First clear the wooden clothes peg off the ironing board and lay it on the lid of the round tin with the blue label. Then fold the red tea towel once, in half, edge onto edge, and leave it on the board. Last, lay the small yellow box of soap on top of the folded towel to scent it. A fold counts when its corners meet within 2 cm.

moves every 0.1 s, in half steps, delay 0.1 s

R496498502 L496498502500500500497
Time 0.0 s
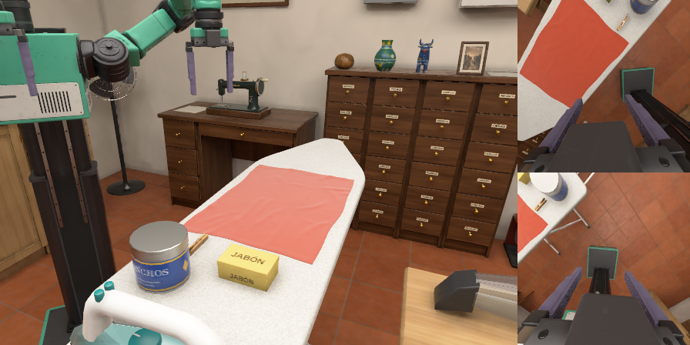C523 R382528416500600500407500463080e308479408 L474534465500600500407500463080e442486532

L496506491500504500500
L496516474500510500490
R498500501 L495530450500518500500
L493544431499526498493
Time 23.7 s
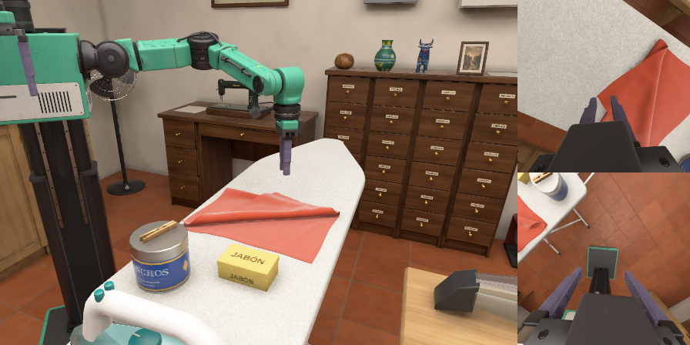C523 R382528416500600500407500463080e308479408 L520587466500600500519500402026e462511512

L496496502500500500500
hold
hold
L491514504
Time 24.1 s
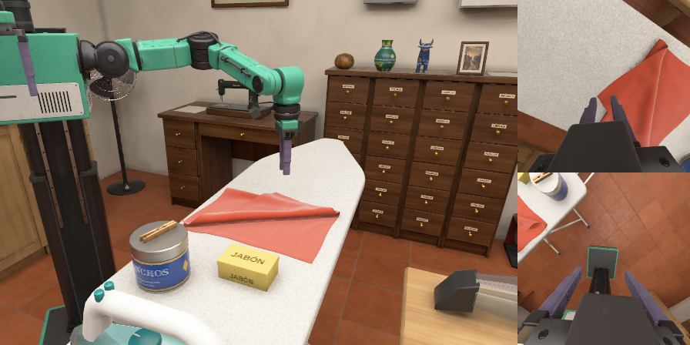C523 R382528416500600500407500463080e308479408 L520587466500600500519500402026e463512512

L483534505
L474548506
L472554505
L478548505
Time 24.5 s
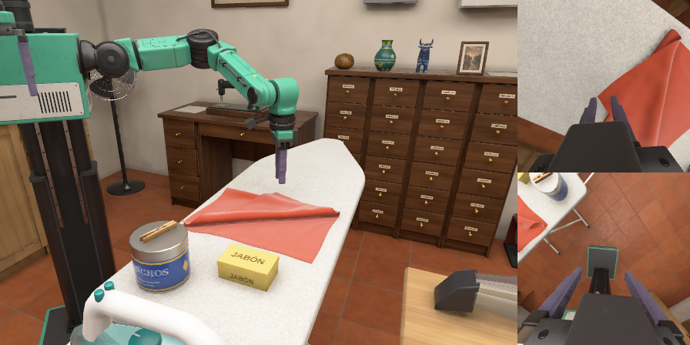C523 R382528416500600500407500463080e308479408 L516597467500600500519500402026e462510512

L486540503
L493530503
L496522502
L498512501
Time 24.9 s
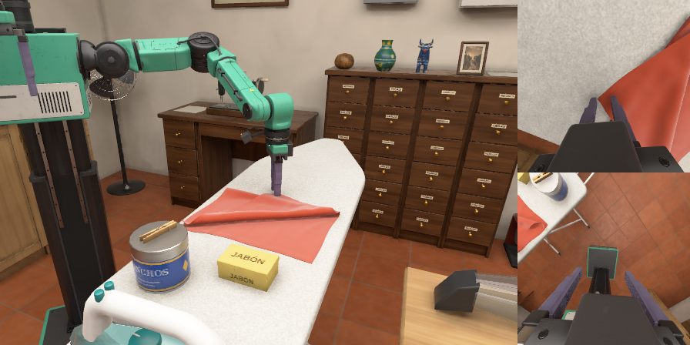C523 R382528416500600500407500463080e308479408 L515604467500600500519500402026e463514512

L496502502500500500497
hold
L498502501
hold
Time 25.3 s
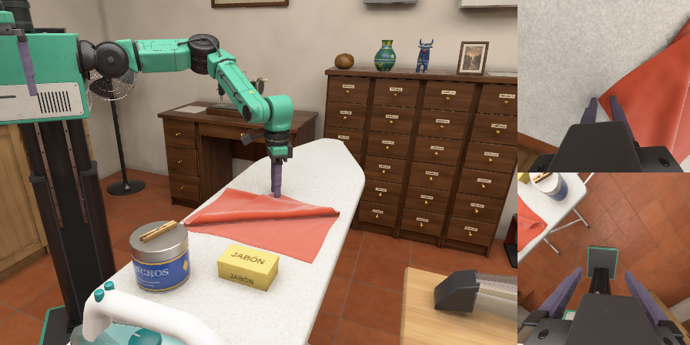C523 R382528416500600500407500463080e308479408 L515605467500600500519500402023e463514512

hold
hold
L497502499500500500490
L498500496500500500490
L500500494500500500493
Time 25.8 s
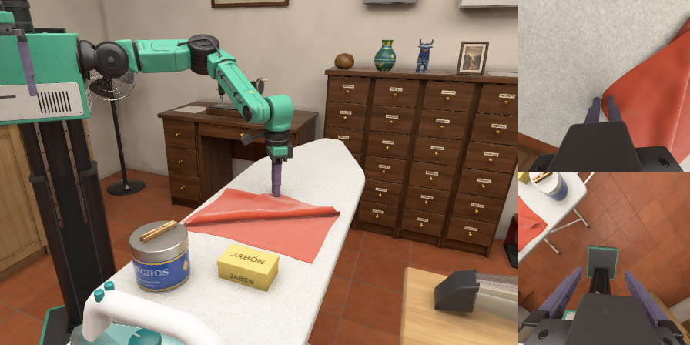C523 R382528416500600500407500463080e309479408 L515605466500600500519500402013e463515512

L501500491500500500494
L498500490500500500494
L499500492
L498500494500500500495
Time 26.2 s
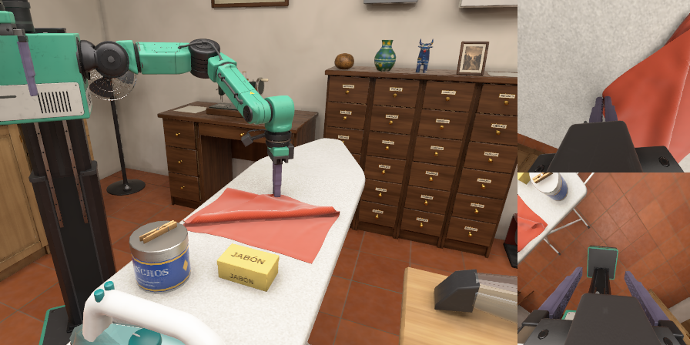C523 R382528416500600500407500463080e308479408 L515604465500600500519500402004e463518511

hold
L497490493
L496478484
L495464478
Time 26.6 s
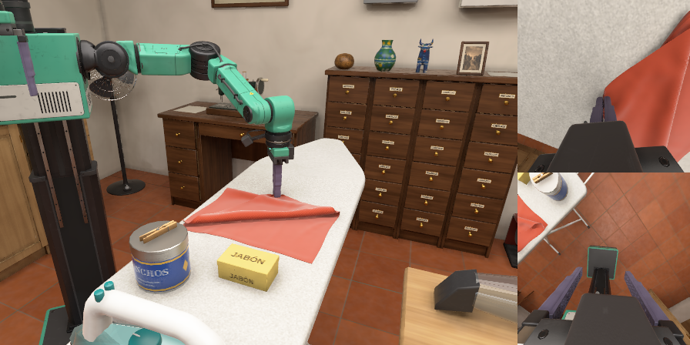C523 R382528416500600500407500463080e308479408 L515603463500600500519500402002e463519511

L494456474
L492456475
L494464481
L496478491
